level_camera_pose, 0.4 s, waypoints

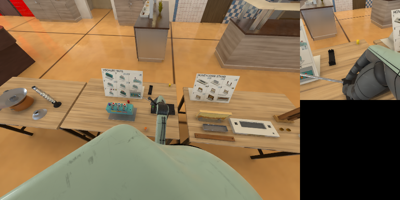R 26 726 481, -50 81 31, 63 10 77, 2, tips 19 40 148, 22 69 150, 9 54 76, -14 51 67. Base. Head 53 55. Camera 902, 0 82 57, 100 0 0
R507682370450581531563510577002t500500500i500500500m500500500r500500500 B500500500 E500500

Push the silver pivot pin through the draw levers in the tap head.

R500683356441580510524505597000t504519494i503482493m500499500 E499500
